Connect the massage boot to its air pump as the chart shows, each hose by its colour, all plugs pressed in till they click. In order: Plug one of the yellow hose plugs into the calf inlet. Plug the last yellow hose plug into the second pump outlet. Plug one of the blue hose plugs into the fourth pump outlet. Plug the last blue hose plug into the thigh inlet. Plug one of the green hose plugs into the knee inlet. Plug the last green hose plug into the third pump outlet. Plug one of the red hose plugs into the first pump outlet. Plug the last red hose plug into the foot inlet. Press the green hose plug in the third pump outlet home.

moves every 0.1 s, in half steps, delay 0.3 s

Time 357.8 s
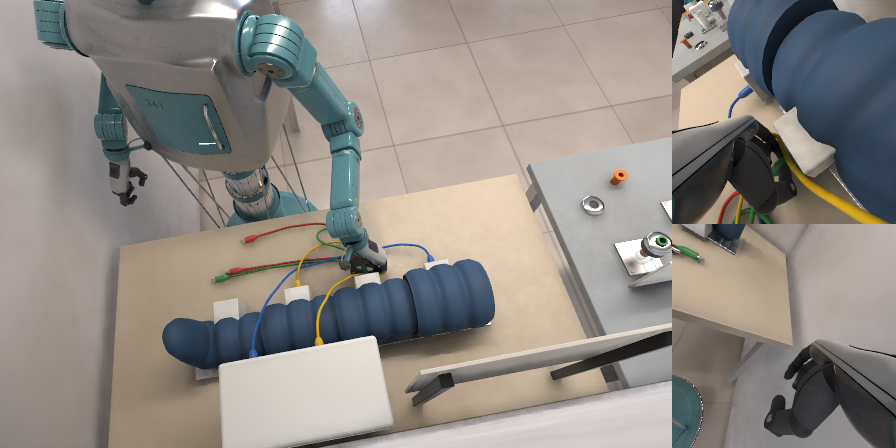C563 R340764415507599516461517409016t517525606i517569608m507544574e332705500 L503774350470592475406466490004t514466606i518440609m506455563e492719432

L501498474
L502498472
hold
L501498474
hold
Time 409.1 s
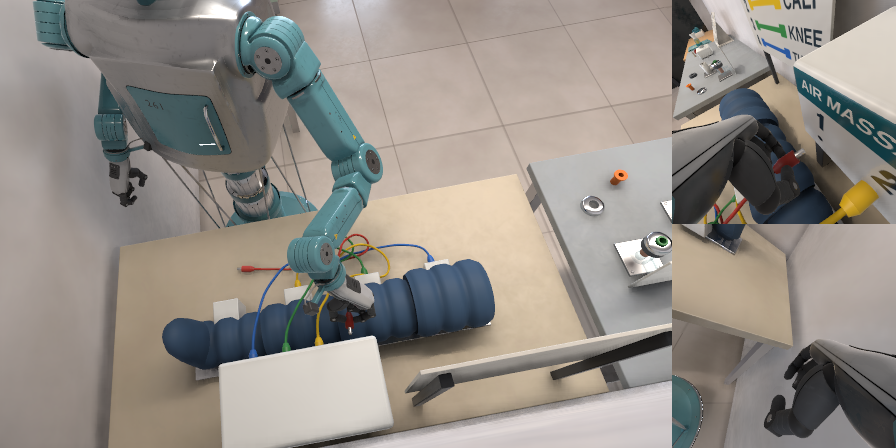C563 R340764414507599516461517409016t517525606i517569608m507544574e332705500 L494733309478591465403474495004t517467606i518441608m507455563e501707390

L501498488507496500500
L502498487507496500500
L504500488507494500500
L503500490506494502500
L500500493
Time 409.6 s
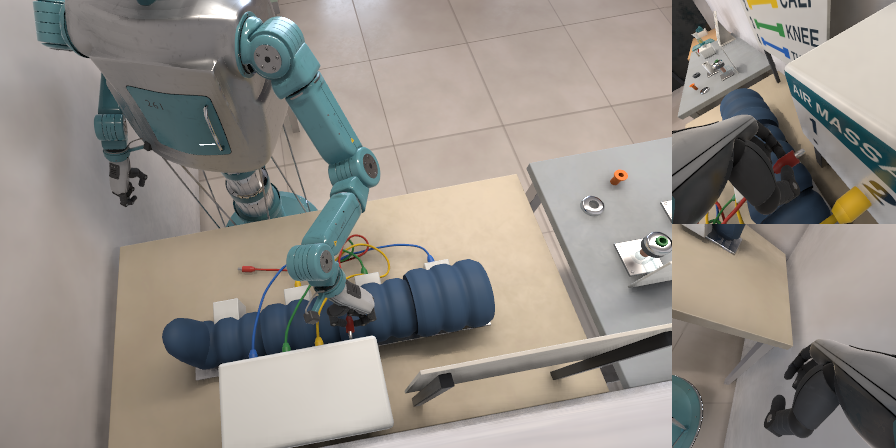C563 R340764414507599516461517409016t517525606i517569608m507544574e332705500 L494733306478592468404474491004t517467606i518441608m507455563e500705387

L499500494502500501500
L500500497502500501500
hold
hold
hold
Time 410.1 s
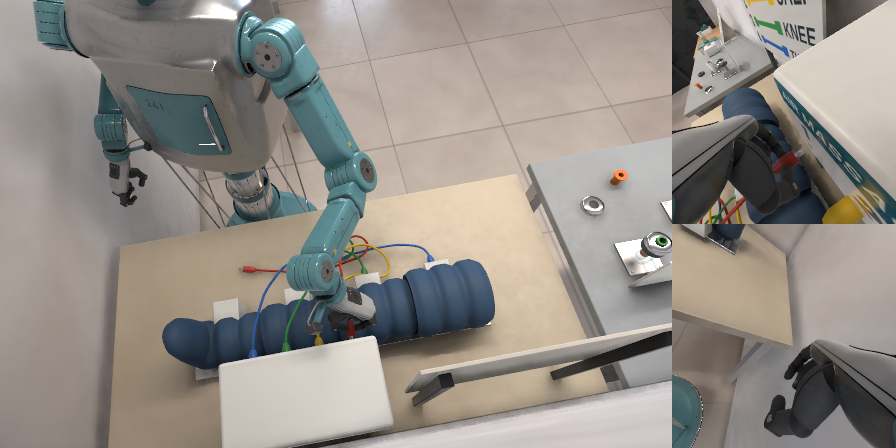C563 R340764414507599516461517409016t517525606i517569608m507544574e332705500 L495733304478593471404474488004t517467606i518441608m507455563e498704383

hold
L501500498
L501500496
L502500494
L503500492
L503500492
hold
L500500497
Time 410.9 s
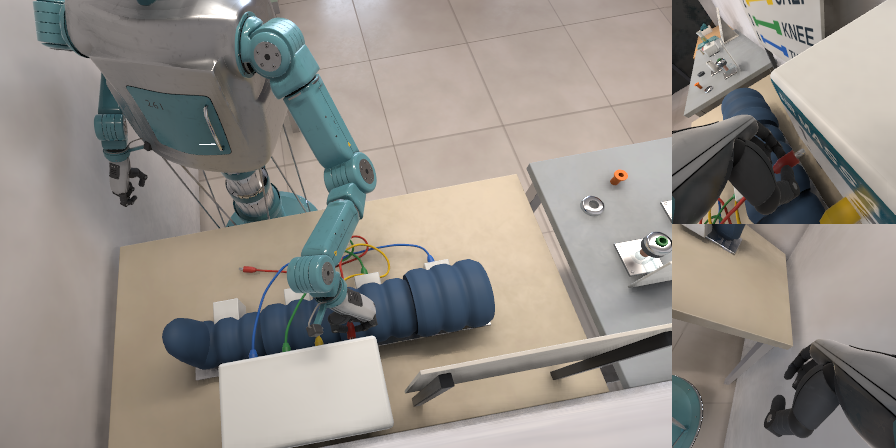C563 R340764414507599516461517409016t517525606i517569608m507544574e332705500 L495733304478593472404473487004t517467606i518441608m507455563e497703382

L501500496
L501500496
L500500497
L500500497
L502500497
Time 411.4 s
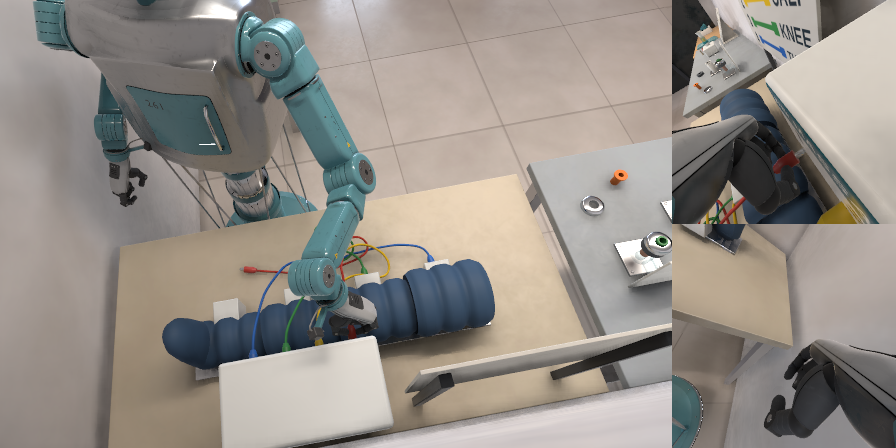C563 R340764414507599516461517409016t517525606i517569608m507544574e332705500 L495733302478593472404473487004t517467606i518441608m507455563e497703381

L502500497t501492497
L501500496
L501500496
L501500496
L502500494
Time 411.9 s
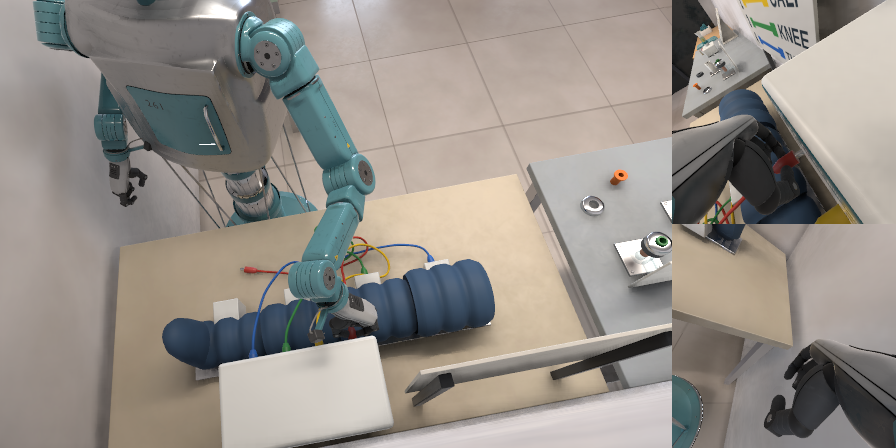C563 R340764414507599516461517409016t517525606i517569608m507544574e332705500 L495733301478593472404473487004t517467606i518441608m507455563e497703380

L500500500
hold
hold
hold
hold
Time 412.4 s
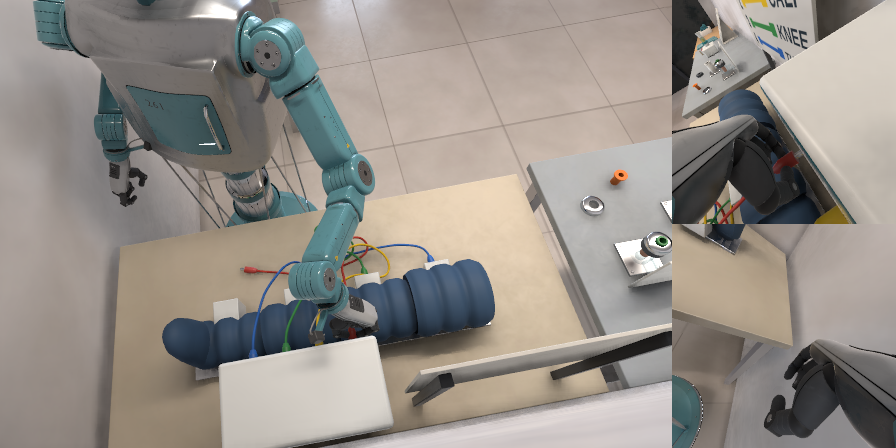C563 R340764414507599516461517409016t517525606i517569608m507544574e332705500 L495733301478593472404473487004t517467606i518441608m507455563e496703380

hold
Lt502491496i503512493
L500500497t502486493i503516490
L501498496500498500500
L497498493t502484492i501517489
L499498492
L499496492
